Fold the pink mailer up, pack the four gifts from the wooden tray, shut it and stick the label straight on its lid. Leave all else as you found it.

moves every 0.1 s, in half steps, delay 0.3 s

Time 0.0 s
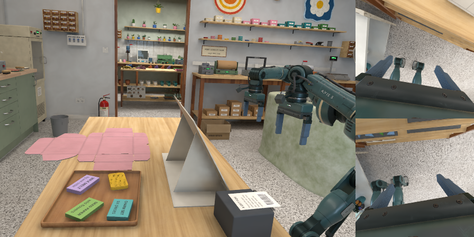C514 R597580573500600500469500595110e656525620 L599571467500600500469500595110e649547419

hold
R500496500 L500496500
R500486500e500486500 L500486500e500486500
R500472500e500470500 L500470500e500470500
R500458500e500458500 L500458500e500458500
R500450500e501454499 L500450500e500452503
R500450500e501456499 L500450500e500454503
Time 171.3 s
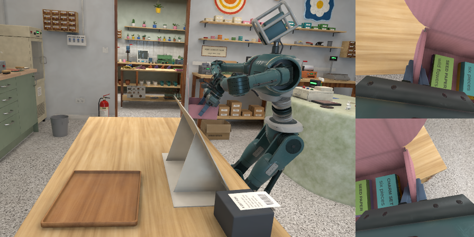C514 R536586665446584503504500600009e573526737 L534586606445584503504500600009e565534530

hold
R453522502500500500500 L455522501500500500500
R408544506 L408544503
R398552507e487520479 L397554503
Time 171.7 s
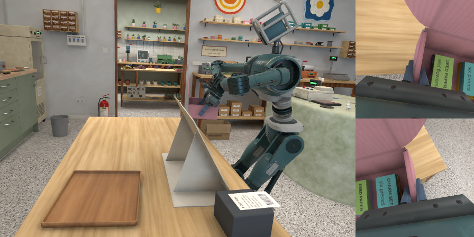C514 R537586665446584503504500600009e573526737 L534586606445584502505500600009e565534529

R412546504e484514476 L411550500
R434542502 L432544498
R452542501 L450542497
R467542502 L466542498e495512514
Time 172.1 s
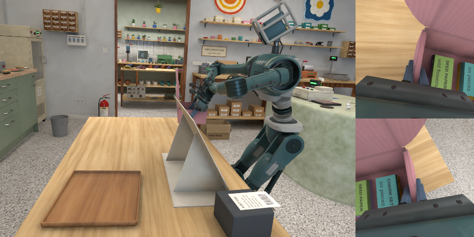C514 R519595666446584503504500600009e572530734 L517595607446584503505500600009e564537532

R482542502 L479542496500500500500
R490536502 L486536497
R493528502500500500514 L491528497500500500514
R496514501500500500506 L494514497500500500506
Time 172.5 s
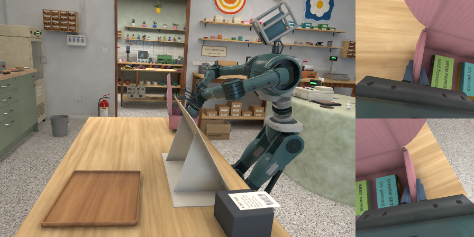C514 R510604666446584503504500600009e569534730 L507604607446584503505500600009e563540536

hold
hold
R500502500501500501515 L500506500500500500515
hold
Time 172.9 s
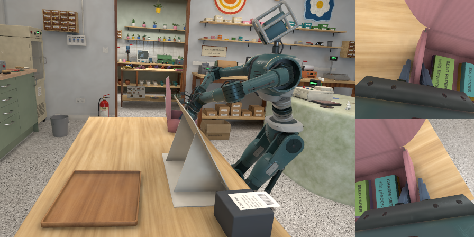C514 R508609666446584503505500600015e569537728 L505608607446584503506500600016e563543537

hold
R501504499
hold
hold
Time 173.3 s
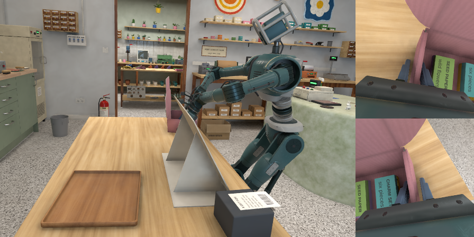C514 R508609666446584504505499600030e568537728 L505609607446584503506500600029e563543537

R516484498 L517486500
R534460499e506476517 L533464501
R545436499499500501500e510464527 L545440502
R551424499e512462525 L552426501
R547414501500496500500e515454528 L551414494500502500500
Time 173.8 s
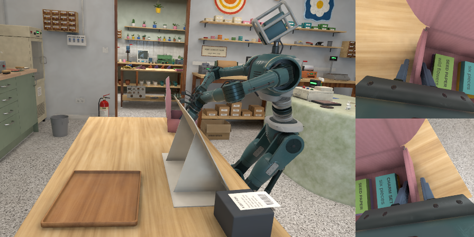C514 R511607666446584503505499600030e569537729 L507607607446584503506500600030e563542537

R531408502503486500500 L539406485501510499500
R496412510503460500500 L510418476503538494500
R461422518506432500500e545446549 L478432471507566490500e553442431
R444432521507424501500e540450539 L461442474508574491500e549450444
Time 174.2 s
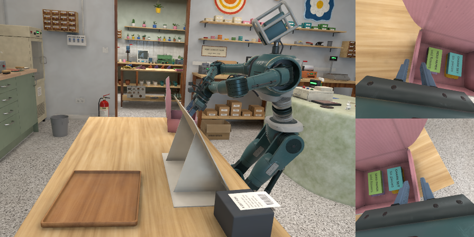C514 R521590666446584502502500600030e571528734 L518590606445584504507500600030e564536531

R444440518507430501500 L456446479510570496500e532470464
R444444518506434503488 L456450482511566500504
R439440519506434506500 L450448485514564503500
R437436517506434508479 L449448489514566503506
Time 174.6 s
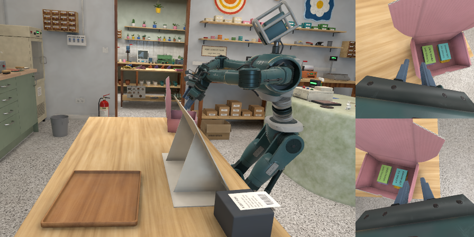C514 R513574669450584481457495590030e579517743 L514576601458586530550494587030e573525519

R435436512506432511500 L445448491514568505500e467524534
R434438511506430514488e464518465 L442450491517568508500
R442448508503438514500 L448460494517560508500
R455462506503452511500 L456468499514546508500
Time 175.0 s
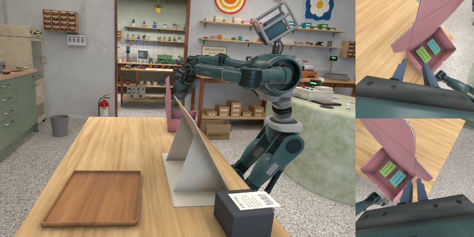C514 R500560673460583462421489560008e580515744 L503564598478581554584488553040e574524518

R462468505503462511500 L462476499511536508500
R463468503502464510500 L463476498511534508500
R469474503502468510500 L469480498509530506500
R482486502502482507500 L483488500504516504500
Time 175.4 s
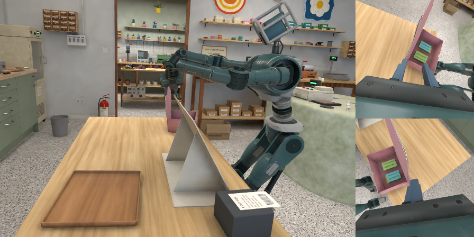C514 R488550674472582449404481522000e572517735 L493556597499573568598488513040e564527531

L494498500501504501500
R500498500500500500500
hold
hold
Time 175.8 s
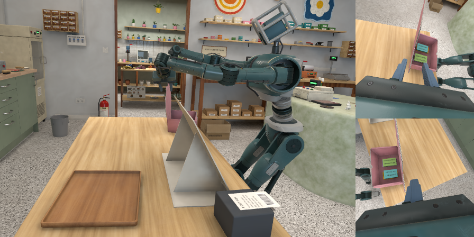C514 R483546675477581445403475504000e567516727 L488552597509569572600492495040e556525545

hold
hold
R501502501 L500498500
L501498501
hold
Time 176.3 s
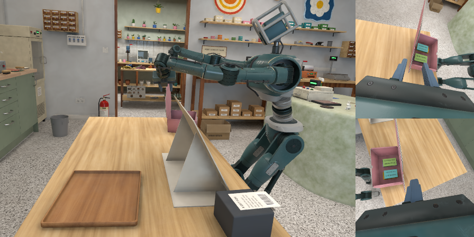C514 R483545675477580445403476504000e566516727 L488552596509569572600491496040e556525545

hold
R490500465506502508500 L499532533500502503496
R481498431512506517500 L501564565500502503492
R477498411514506520500e482482464 L505574575
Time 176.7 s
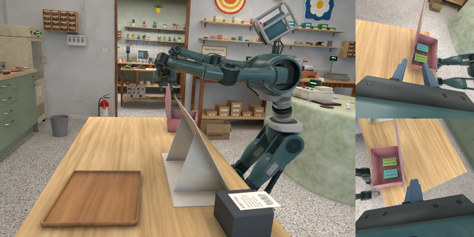C514 R483546675477581445403476504000e567516727 L489552596509569572600491496040e556525545

R480498411513504518500e482480458 L507564562500500500494
R484498413510504515500e482480452 L508546547
R486500414507504510500 L506530528499500501490
R489498414503502506500 L503514514
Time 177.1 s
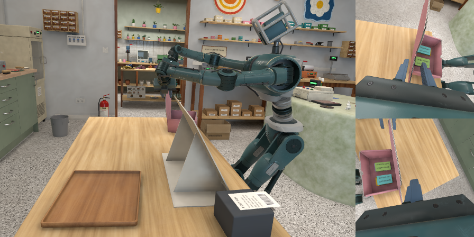C514 R479545661467582453407465505000e564514722 L489564609509569572600492495028e556531548

R492498411 L501502504501500501490
R494502411501500501500 L500500500
R500506411 L499500499500500500493
R513504421 L500500500
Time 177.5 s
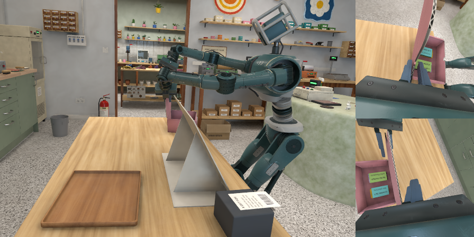C514 R476545642461581457409459505000e560511710 L490570614509570571600493495012e556535549

R526502436e498488473
R543496458
R558494478
R562496496
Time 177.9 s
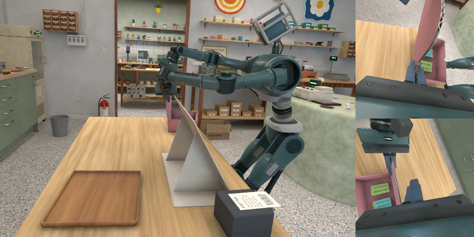C514 R477546624461582458409458505000e557512696 L490570614509569572600493494003e556535549

R564504500
R562518499
R555532498e509498534
R542550497e505506521
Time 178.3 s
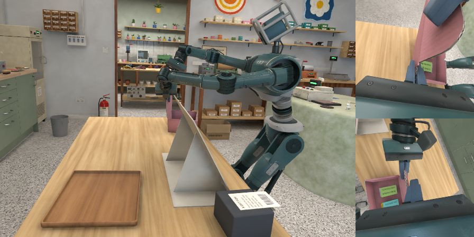C514 R489545620460581458409458505000e558508701 L491570615508569572600495494003e556535549

R530564495e500516511
R514572497
R501572499
R484564502
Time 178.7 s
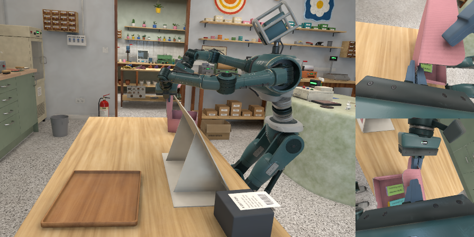C514 R499553619459581458410457505000e560508708 L491570615508569572600495493003e556535549

R477544506
R506492520
R537438533501500499514
R540412542500502500510e523450548
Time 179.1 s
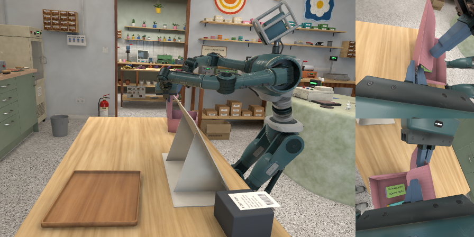C514 R498564619459581457410457505000e559514708 L490570615508569572600494494003e556535549

R528422543499500499511e523458542
R508454558496498496500
R491482581493498493504
R478496604489496489500
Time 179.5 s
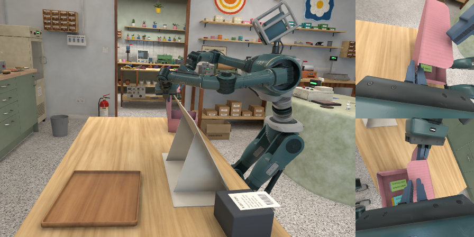C514 R504552626460581457410458505011e562509715 L490570614508569572600493495002e556535549

R472500618484494485504
R471502619481494482500e533534557
R475504615481494479506
R480516604483500475500
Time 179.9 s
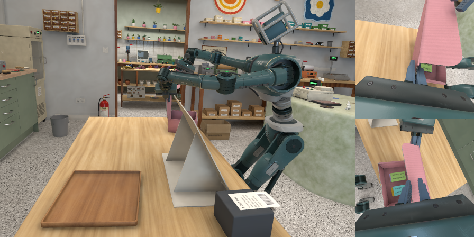C514 R502548644466580451407464505022e568510728 L490570614509569572600493495002e556535549

R485534594485510469500
R484558588485520461500
R484570579485526455500
R491550550491518469500
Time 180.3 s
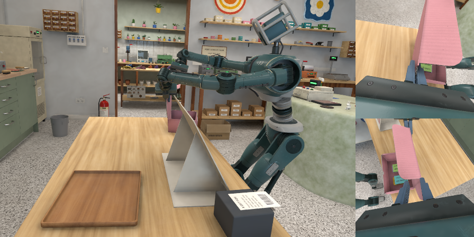C514 R497551668480577439402481508028e574518737 L490570614509569572600493494002e556535549

R496518516
hold
hold
R497518480500486503500 L500500500500500500514
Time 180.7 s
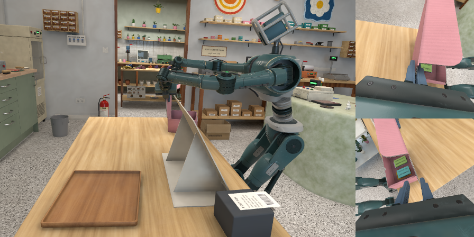C514 R495562682491575435403507522028e573525737 L490570614509569572600493494002e556535549

R492536462499474504494e467508457 L500500497500500500511
R495540459500484503500e480514469 L500502492
R500528469501502501495e497514494 L500500480497498500500
R504516482500510500500e506508508 L504498456493494502500
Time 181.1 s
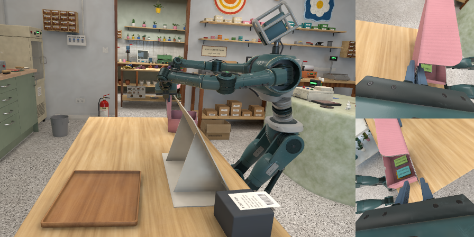C514 R495564679494575434401506515026e572526735 L490569615508569572600494495009e556535549

R503506491500510500493e506498511 L505500432490492502500
R500500497500508500500 L505500435492490500500
R501500499500506500497 L505498457493488502494e518488459
R503500503500508500500 L505498480494486500500
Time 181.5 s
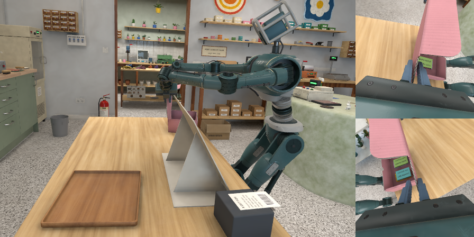C514 R494570674494575434401505516013e570528732 L491570608506572570600494498013e557534546

R504500501501508501495 L507500493497484500495
R503500500503512500500 L508502500500478500500
R504500499501516499500 L510500501500472500500
R511502497503528500500 L514500503497464500500
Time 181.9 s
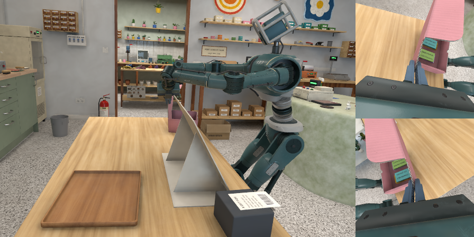C514 R495570673490575435402505521003e571527734 L492569600499575566600494508003e561532536

R515502496504542501500 L517502505497454500500
R520502491504554501500 L520502508499446501500
R522504488506560500500 L521502510499444501500
R522504486504558501500 L521502510499444501500
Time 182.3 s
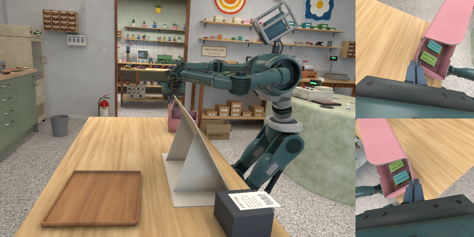C514 R496569673478576438407504537002e575526739 L494569600483576563595496531002e566533528

R522504486501554501500 L521500510499448501500
R521504484501552501500e497492497 L520502511499448501500e500478497
R518504484500554503500 L517502514499448501500e489488511
R517506483500554503500 L516504515500446503500e479498522
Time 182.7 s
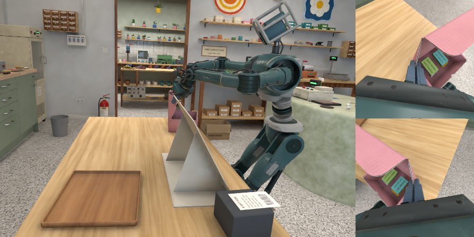C514 R501569671452575455431500573002e582520746 L498569602456575550574499567002e573530519

R515506481500552506500 L517506517501446504500e472508532
R517508480499552507500 L517506517502448507500
R518508478497550509500 L519508518504450510500
R522512480495550517500 L522510518507454518500
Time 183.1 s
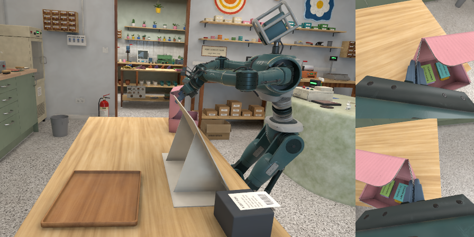C514 R505570667436573478465498594002e580519744 L502569605438573528543501590002e571527521

R527516481495546526500 L526514517509456525500
R531524485495532534500 L530520512506468534500
R532532490498516542500e484550468 L533528509505482541500e493548527
R532538495499506547500e491556475 L534536505504494548500e504550515
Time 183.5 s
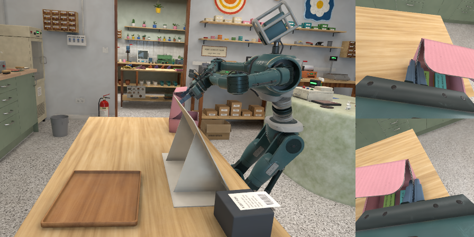C514 R509571663423564503503499600002e572523735 L506571609423564505507500600002e565532530

R533544498501502548500e495562473 L533542501502502549500e510554513
R528548500502500549500e498566470 L531546500499504552500e513558513
R523550500504498548500e504572473 L525546500498504551500e513558518
R516536501503496531500e510554484 L517532500498504531500
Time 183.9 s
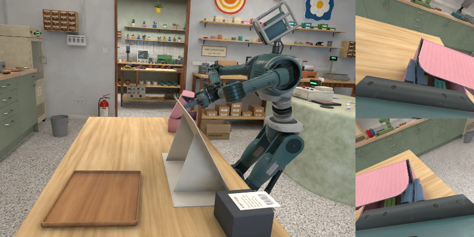C514 R516576662407535512514504599002e567533727 L514577609406535496494495600002e563543537

R507518501502498510500 L507514501497502511500
hold
hold
L496502499499500499515
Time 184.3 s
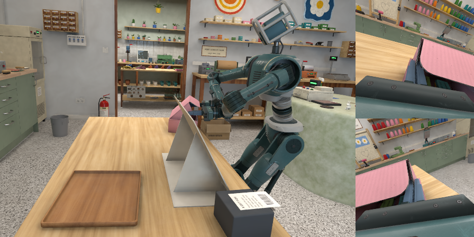C514 R520583662401505510511505599002e568547722 L518584609400504499498494600002e565554540

L500500497499500499511
L533498498
L564496498497504497500e522524483
L548496471491526492495e543482422
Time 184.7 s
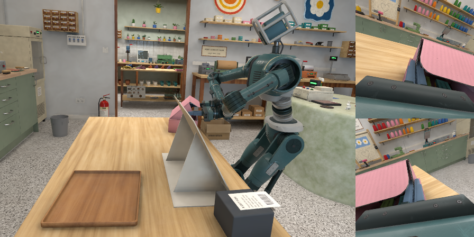C514 R521583662401504511511505599002e568547722 L518584609400504499498494600006e566554540

L513496443488550486500e564414362
L491494441490550476500e571388369
L480488461497532463494e559398410
L473478482502512455500e530414454
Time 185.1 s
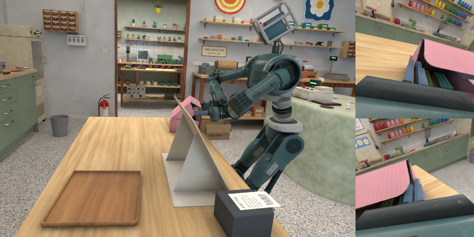C514 R521583661401505510510506599002e568547722 L527583605401509512511498599006e570554533

L474470495505498449500
L479468502505492449500
L480470503505490446500
L479472505505488446500e480426517
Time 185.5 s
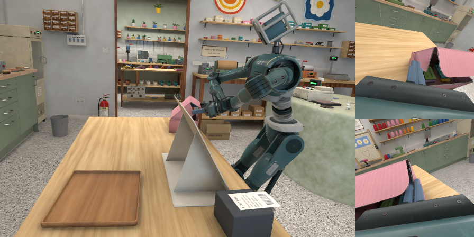C514 R521583661401505510510506599002e568547722 L523580597411535530529493595000e581533512

L479470505506488445500e479424527
L479474507505490443500e479438527
L473480513506496442500e474472530
L468488522509500442500e462502536
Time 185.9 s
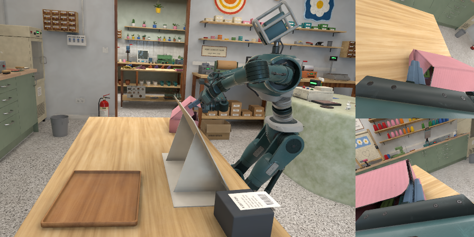C514 R521583661401505510510506599002e568547722 L518573598429566526517480597000e579518514

L460502539510508443500e443516559
L451512559510516446500
L449518576511518452500
L449524584511514460500
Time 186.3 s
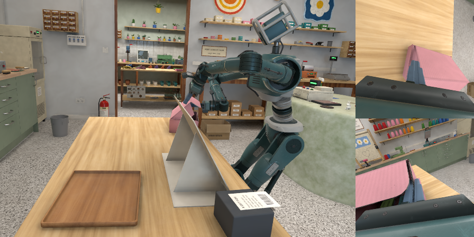C514 R521583661401505510510506599002e568547722 L511569602461588528504471596000e573511521

L458532590508512469500
L483534595504506484500
L510534590501502496500e481514565
Re504508501 L523528553
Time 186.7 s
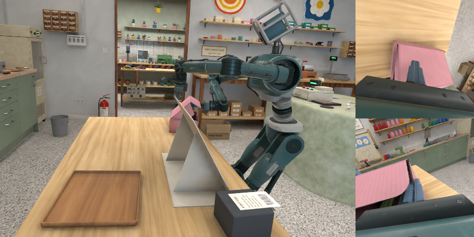C514 R521583661401505510510506599002e568547722 L501574619497593537504463593000e558516542

R499506501500502497515 L523522517
R497508497500502500511e507520504 L513512498
R507504496e513526504
R545498496501500499500e527542515
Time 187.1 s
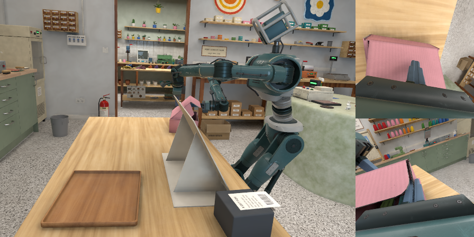C514 R521583661401505510510506599002e568547722 L503580634502592538505462592000e553521557

R571492507504494490495e543538539
R546486536509478464500
R514478555512466442500
R506468534503474436500e551402600
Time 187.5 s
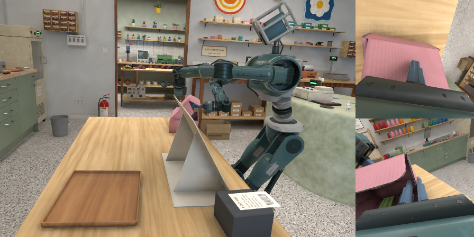C514 R527584661401506510510505599009e571553724 L504581634502592538504462592000e553522556

R513462504493488438500
R515460481488498441494
R518456464484510442500e469466481
R522456446479516444500e453500454
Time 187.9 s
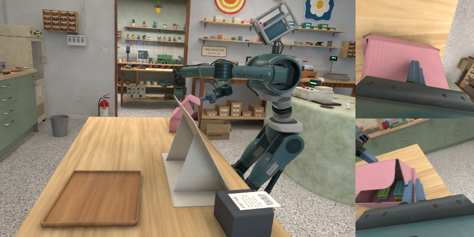C514 R532579668411545493492501600006e583541744 L504581634502592538504462592000e553522556

R510472426473512462500e454522447
R493494410469506489500e458530443
R481512398476502502500
R480520397489500503500
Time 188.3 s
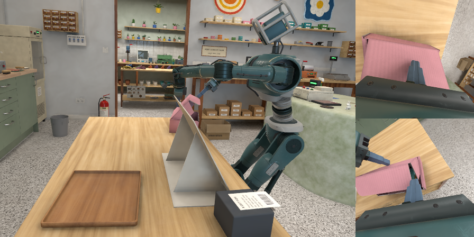C514 R535569659434575488502517598000e578533741 L504581634502592538504462592000e553522556

R488514432
R497506475
hold
hold
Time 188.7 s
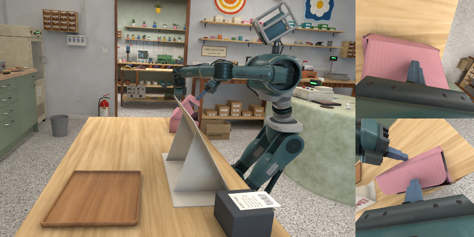C514 R532572638435573479504531595000e568540726 L504581634502592538504462592000e553522556

hold
hold
R499502501
R497502503
hold
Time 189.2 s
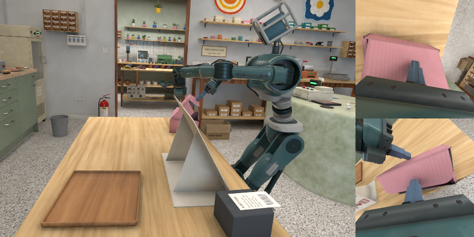C514 R532572637435573479504531595000e566541723 L504581634502592538504462592000e553522556

hold
hold
R503518494499504501500 L506506500500502500500
R507536487499506501500 L511510500500504500500
R505548489499504504500e501526487 L514512500
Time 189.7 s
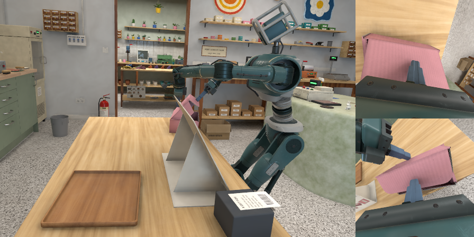C514 R531572637435573479504531595000e566541723 L504581634502592538504462592000e553522556

R503548494497504509500e507526496 L514514500
R504548499496504513500e511534497 L516516498
R507548498496506516500e513540496 L517520500
R511548497495506514500e514540497 L517526500
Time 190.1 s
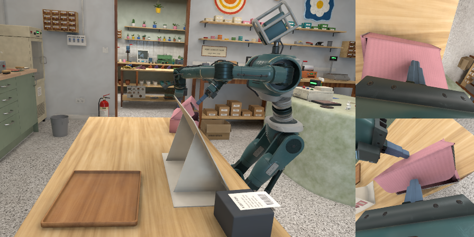C514 R532578636433571481506532595000e566545721 L506582634502592538506462592000e553522555

R513542498493504513500e515534496 L517528500
R510526498496502507500 L511522500
hold
hold
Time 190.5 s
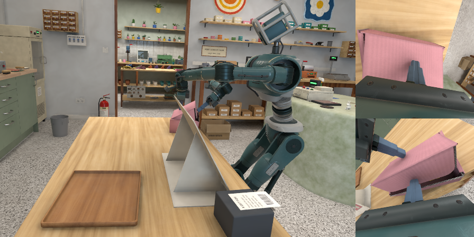C514 R534589635425563481507535593000e569553720 L509586633502592538506462592000e554524553

R514484508 L504512501
R529468517 L507518501
R530466521501500499500 L507522501
R523470525501498496500 L504520501
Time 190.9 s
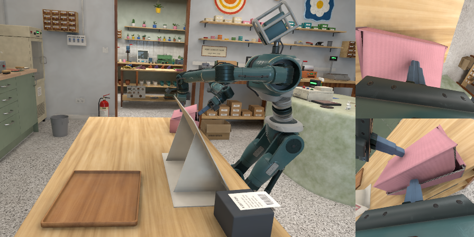C514 R535592635423561481506537593000e570556720 L510588633502592539506461592000e554524552

R519474532504498490500 L504518501e497498506
R516474538505496486500 L503514500e500498500
R513476544505494480500e513458546 L503510500
R509478548507494476500e519452555 L501510499
